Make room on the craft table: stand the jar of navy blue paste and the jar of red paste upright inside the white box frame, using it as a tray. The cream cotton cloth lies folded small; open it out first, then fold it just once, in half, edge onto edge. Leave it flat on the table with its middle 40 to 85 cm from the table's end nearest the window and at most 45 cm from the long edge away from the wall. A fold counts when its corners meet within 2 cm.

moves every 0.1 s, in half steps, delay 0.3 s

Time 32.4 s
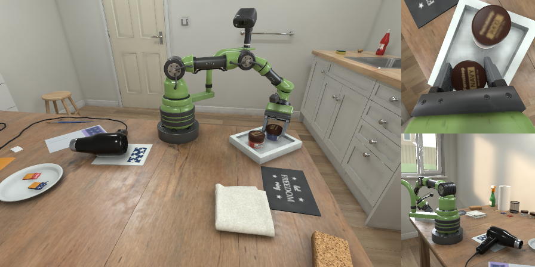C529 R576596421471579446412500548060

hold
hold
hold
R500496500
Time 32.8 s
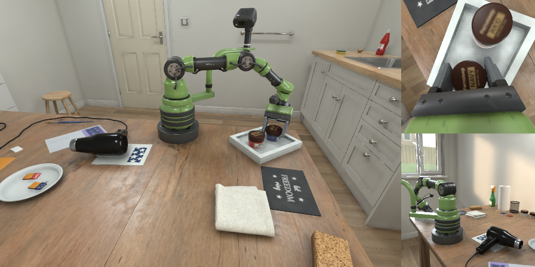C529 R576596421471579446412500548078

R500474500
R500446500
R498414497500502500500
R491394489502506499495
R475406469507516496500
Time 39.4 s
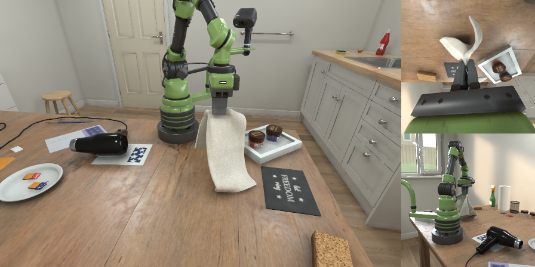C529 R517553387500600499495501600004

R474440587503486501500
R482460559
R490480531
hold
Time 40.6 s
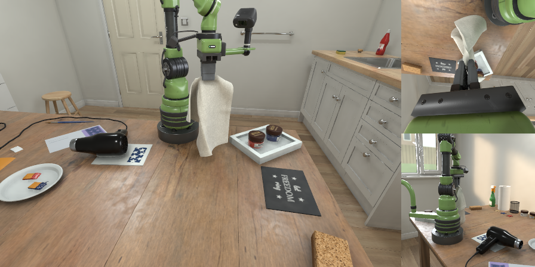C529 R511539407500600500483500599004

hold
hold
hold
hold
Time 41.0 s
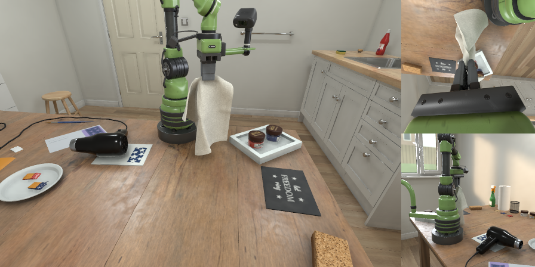C529 R511539407500600500483500599004

hold
hold
hold
hold
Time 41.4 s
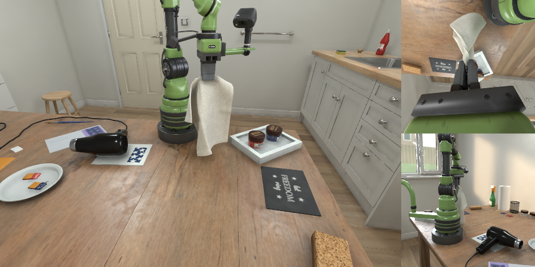C529 R511539407500600500483500599004

hold
hold
hold
hold
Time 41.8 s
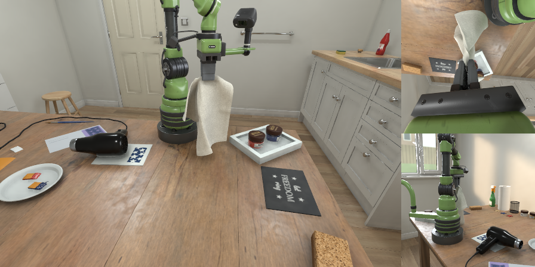C529 R511539407500600500483500599004

hold
hold
hold
hold
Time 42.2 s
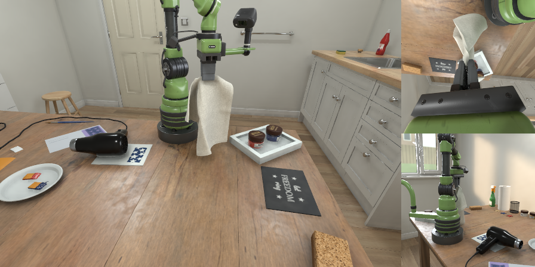C529 R511539407500600500483500599004

hold
hold
hold
hold
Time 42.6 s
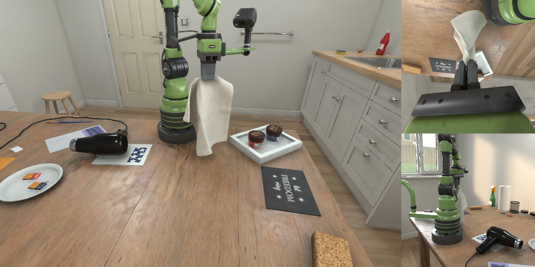C529 R511539407500600500483500599004

hold
hold
hold
hold
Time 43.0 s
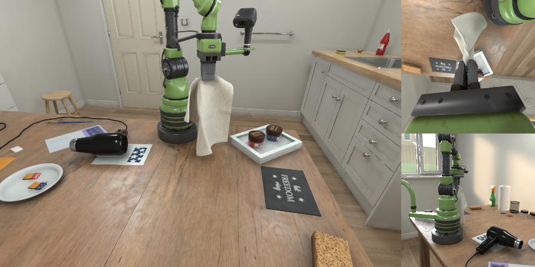C529 R511539407500600500483500599004

hold
hold
hold
hold
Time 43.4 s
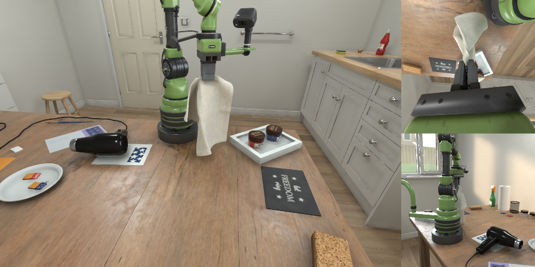C529 R511539407500600500483500599004

hold
hold
hold
hold
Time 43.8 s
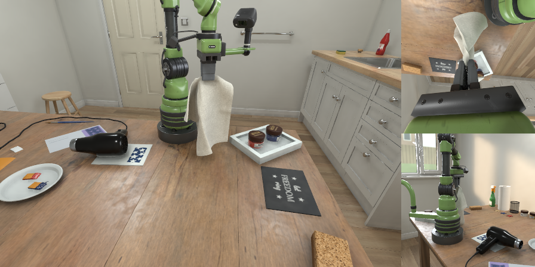C529 R511539407500600500483500599004

hold
hold
hold
R503520489
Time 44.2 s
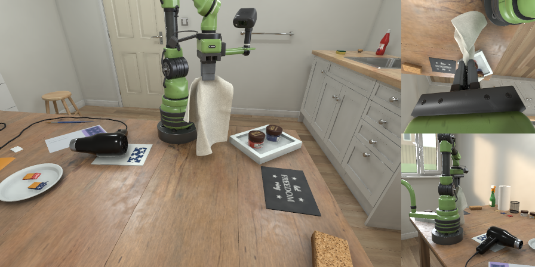C529 R511539407500600500483500599004

R505540476
R507554457
R508556442
R511552424
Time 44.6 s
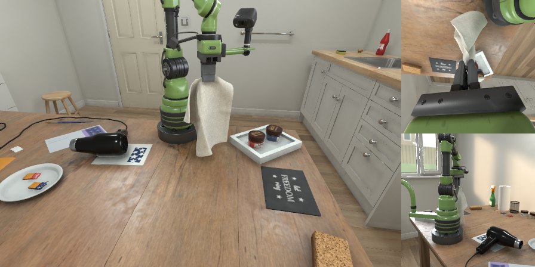C529 R511542405500600500483500599004

R514548409
R516548400
R516552398
R516562405
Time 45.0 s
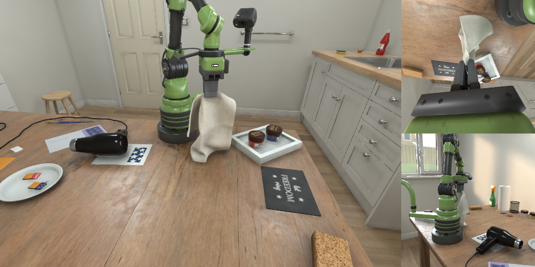C529 R513551393500600501484499599004

R514574413
R512582421
R512588426
R511590428
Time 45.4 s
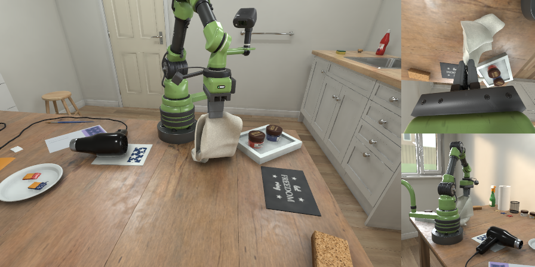C529 R516562377500600501484499599004

R510592429
R511592431
R511590431
R512586433
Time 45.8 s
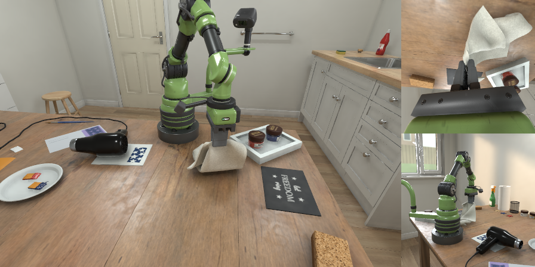C529 R518577365500600501483499599004

R511580436
R510572441
R508564447
R507552457
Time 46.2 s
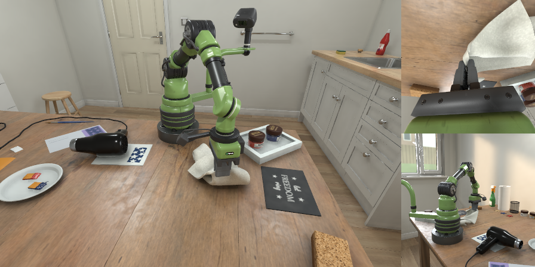C529 R520592353500600501483499599004

R507542464500500500517
R506524466
R505504469500500500513
R502474480
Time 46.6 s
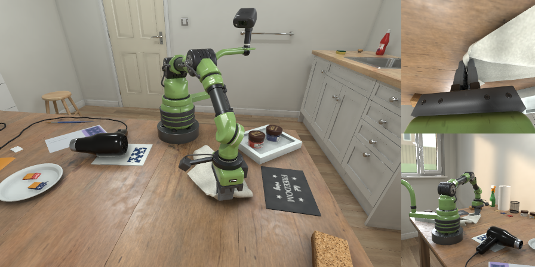C529 R521602345500600501484499599015

R499448491497504499503
R491436508497520499500
R479436524500540500500
R465444544500568500500
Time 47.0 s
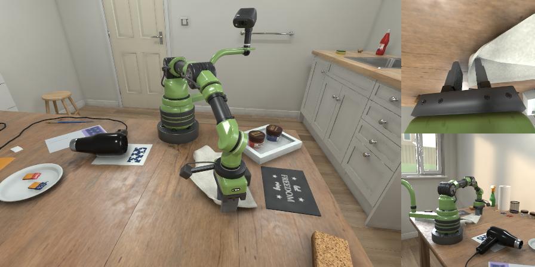C529 R522600341500600500484500599031

R454450557500588500504
R447456568500604500500
R441464574502612499500
R440478575503616501500
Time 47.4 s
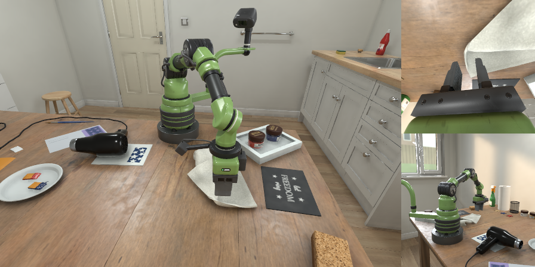C529 R517590347500600499518501598035

R441492577503616501504
R441506577503616501500
R441514574501612502500
R450518564500596500500
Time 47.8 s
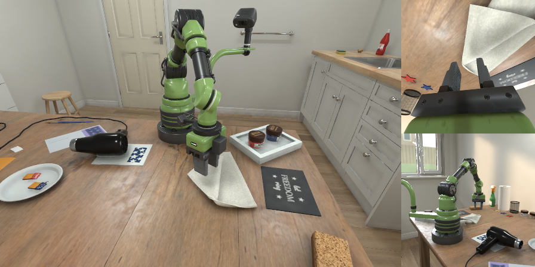C529 R507585360500600500575500566039

R460516551500576500500
R476510530502548499500
R488504514503524501504
hold
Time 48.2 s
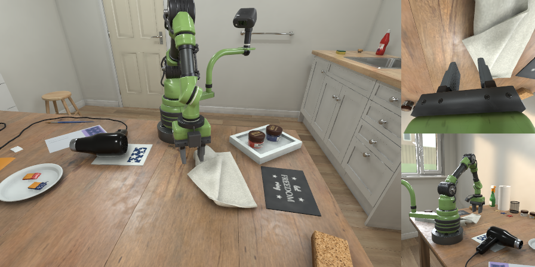C529 R498587371500600499599500513039

R501500502501500502497
hold
hold
R500500500500500500500
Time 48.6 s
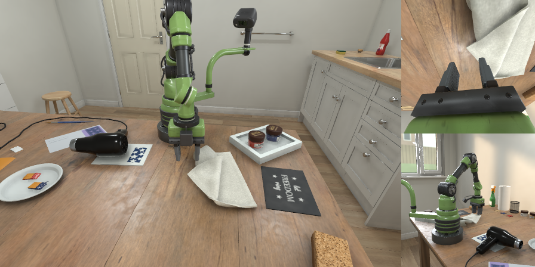C529 R496588373500600500600500502040

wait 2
R499520503500500496503
R500540504500500493495
R501558506501500490500
R502564508500500488500
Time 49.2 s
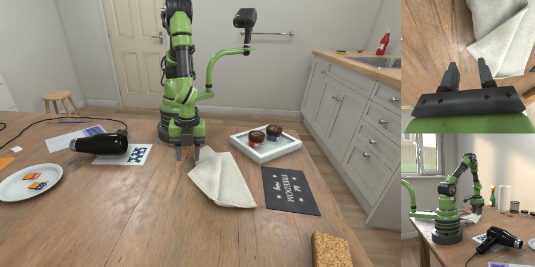C529 R496589373501600500600499503043

R501562506498500489500
R501556506
R499544503500500496500
R498534501499500498491
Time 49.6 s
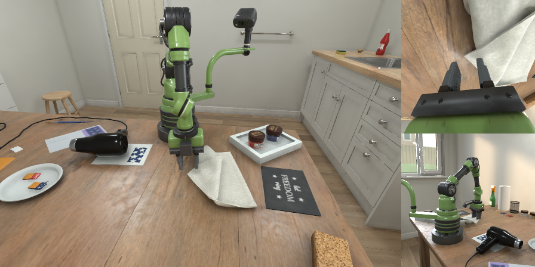C529 R497599374507600501600493503035

R503520501
R507508500500500500485
R512502500
R512502500500500500493
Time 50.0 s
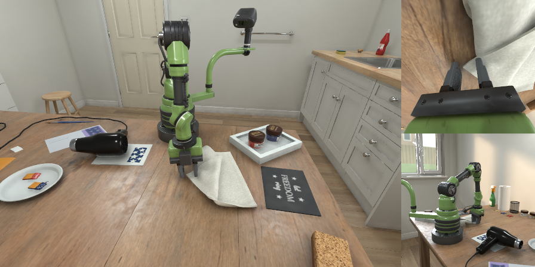C529 R497606374509600500600491503026

R513502499
R512502500500500500495
R513502499500500500495
R512502500
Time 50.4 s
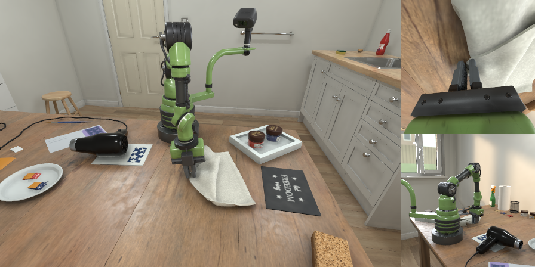C529 R499605374509600500600491503009

R510502501
hold
R503502501500500500490
hold
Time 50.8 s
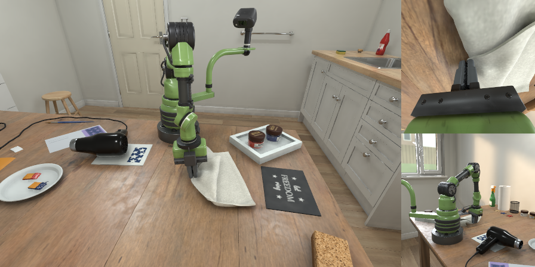C529 R500605374509600500600491503003

hold
hold
hold
hold
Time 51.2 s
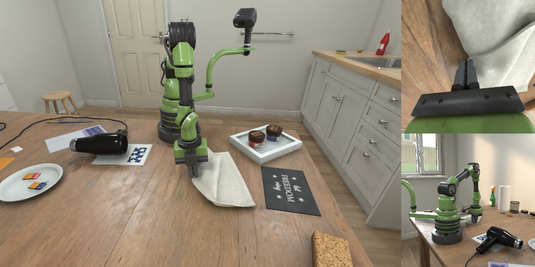C529 R501605375509600500600491503003

R500484496500498504500
R497466490500494507500
R492444482500488512500
R483430475500484512500
R477422465498478513500
R471424454499472510500
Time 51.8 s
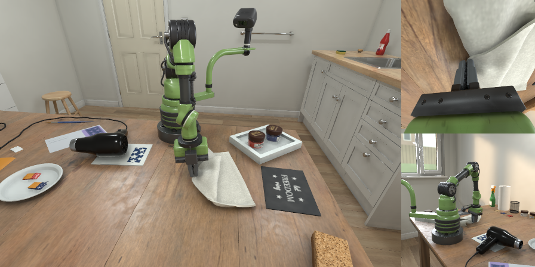C529 R500602374507600500600493505003

R469432447499466505500
R466442439499462503500
R464466435500458500500
R465496432500456500500
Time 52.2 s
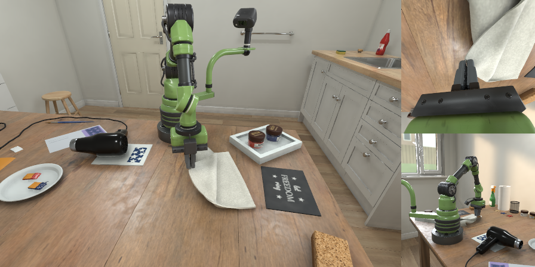C529 R497589367501600500598499519003

R465522432500456500500
R464540431498456501500
R462548432498456501500
R462554432498456501500
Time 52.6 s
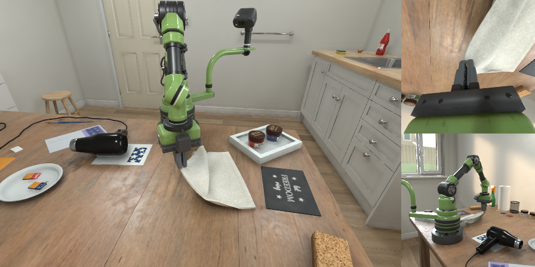C529 R491584356501600501591499542003

R466552439498460501500
R474546448498466501500
R478542459498472501500
R483540463499476498500
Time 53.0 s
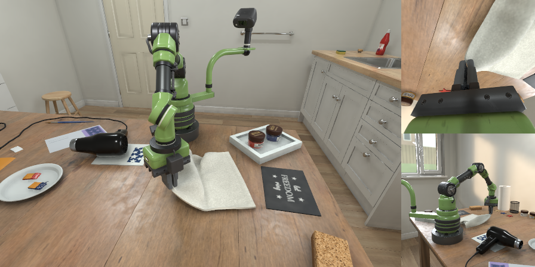C529 R485592344500600501577499564003

R483538466499478498500
R483536466500480500519
R484526468498484501500
R483512471498490501520
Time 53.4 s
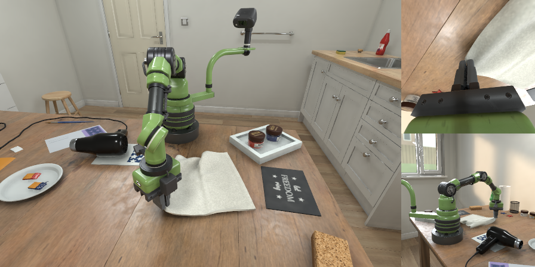C529 R481600337500600500565500576003

R485486479
R491460489500500500504
R509446507500504500500
R528448528500512500500
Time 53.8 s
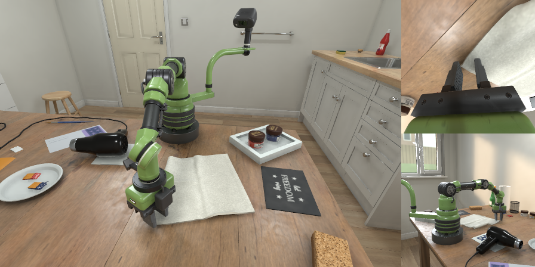C529 R478603332500600500558500581027

R542456545500518500500
R557464562500524500500
R574470579500530500500
R587474593500536500504
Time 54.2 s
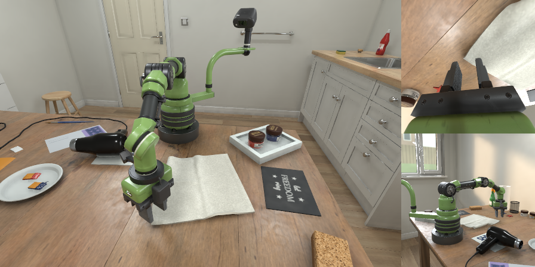C529 R480595333500600500561500579031

R594474600502538499500
R595474602502540499505
R595474602502540499500
R595476602502540499500
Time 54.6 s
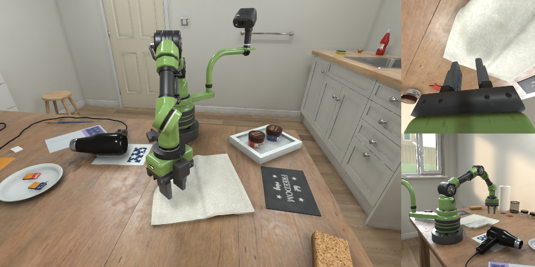C529 R492590347500600499574501567035

R595476602502540499500
R590478598502538499503
R583478590502534499500
R564484569502526499500
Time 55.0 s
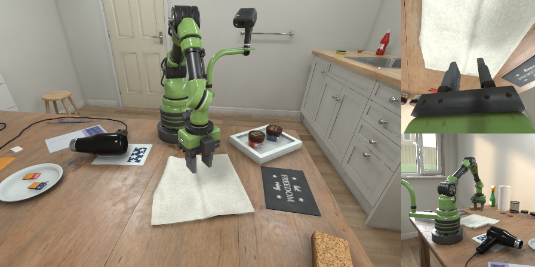C529 R509585364500600499588501547037

R539490540502516499500
hold
hold
hold
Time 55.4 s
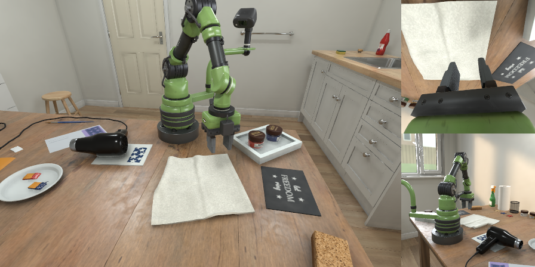C529 R521582379500600499595501530040

hold
R486508508500522500500
R471516514500546500500
R454524520500574500500
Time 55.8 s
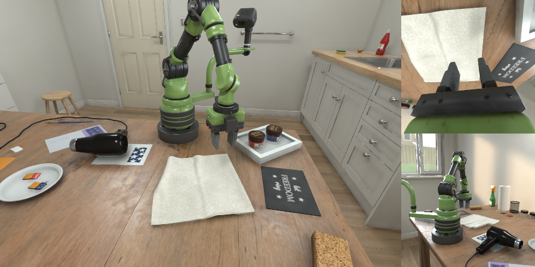C529 R523582380500600500596500528040

R444528523500590500500
R439530526500600500500
R437532527500604500503
R436532528500604500500
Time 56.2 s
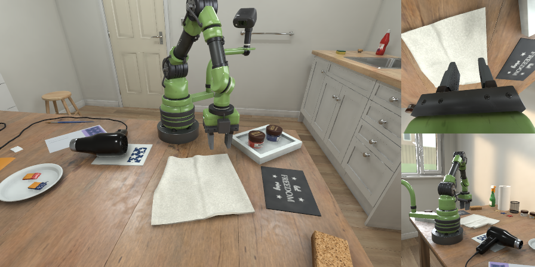C529 R517584382500600500600500499040

R436532528500604500496
R436532528500606500500
R437532527501604502496
R441534525501596502500
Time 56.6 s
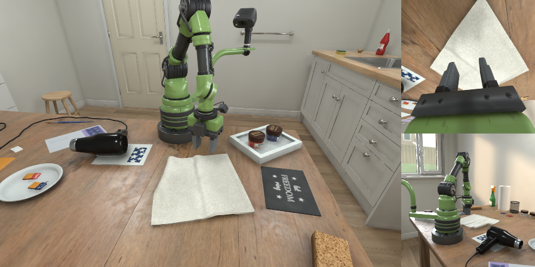C529 R506590387501600500581500442043

R449538523500582500500
R465546520500556500500
R483550510500532500500
R493546504
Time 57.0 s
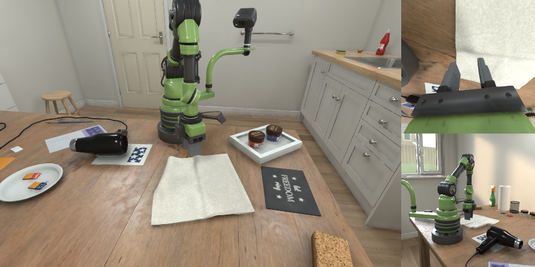C529 R496596391500600500534500406038

R498536501500504500490
R500522496
R502510492500500500487
R502502487
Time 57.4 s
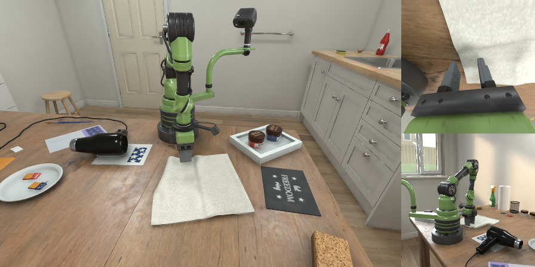C529 R492604393500600500515500401038

R502500487500500500490
R502502487
R502502487500500500495
R502502487500500500495
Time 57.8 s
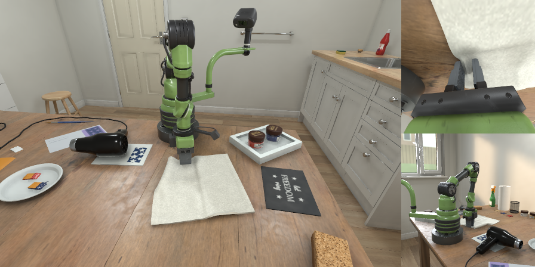C529 R493606391500600500515500401010

R502500487
R501500490
hold
R501502497500500500490
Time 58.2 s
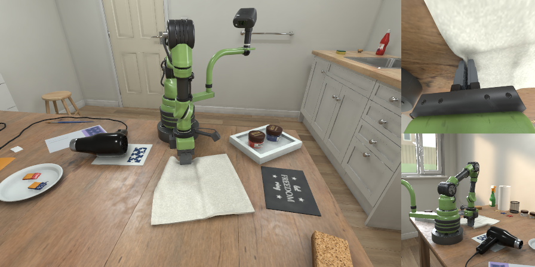C529 R493606389500600500515500401004

hold
hold
hold
R502482499
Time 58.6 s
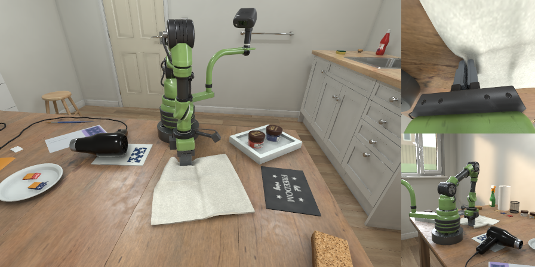C529 R493606388500600500515500401004

R505462497
R509444495
R511436491
R513438490
R513444490
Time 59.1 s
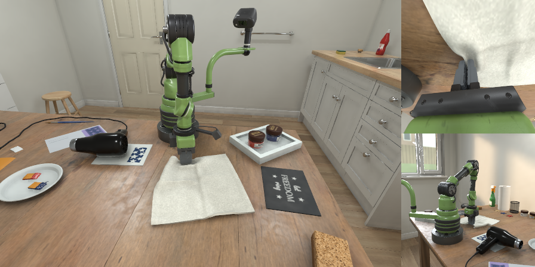C529 R494600388500600500515500401004

R509462492
hold
hold
hold
